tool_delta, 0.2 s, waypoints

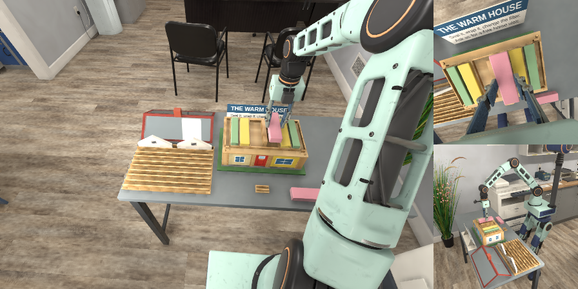R 221 555 556, 0 100 0, 100 0 -7, 43. Base. Camera 729, 0 78 63, 100 0 0

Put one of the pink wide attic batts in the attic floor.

R500500506500500500494 B500500500
